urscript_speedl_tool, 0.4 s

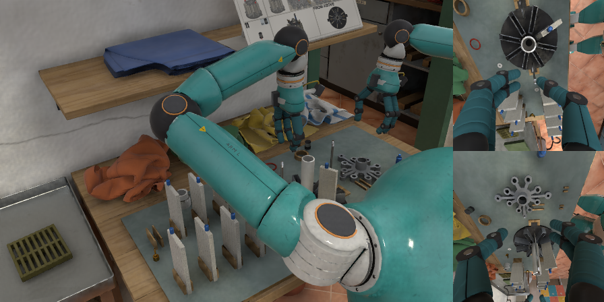R 355 565 1012, -22 97 -13, 51 0 -86, 69, tips 0 -44 146, 12 42 147, -12 43 146. L 116 515 855, 0 100 1, 29 1 -96, 26, tips 0 22 145, 12 -21 147, -12 -21 147. Base. Camera 753, -3 53 85, 100 6 0

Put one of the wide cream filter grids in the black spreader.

speedl(in_tool([0.000, 0.000, 0.000, 0.00, 0.00, 0.00]), a=5) # right
rq_move(114) # right
set_thumb([0.000, 0.000, 0.000]) # right
set_index([0.000, 0.000, 0.000]) # right
set_middle([0.000, 0.000, 0.000]) # right
speedl(in_tool([-0.062, -0.028, 0.002, -0.03, 0.00, -0.71]), a=5) # left
rq_move(202) # left
set_thumb([0.000, 0.000, 0.000]) # left
set_index([0.000, 0.000, 0.000]) # left
set_middle([0.000, 0.000, 0.000]) # left
set_base([0.000, 0.000, 0.000])
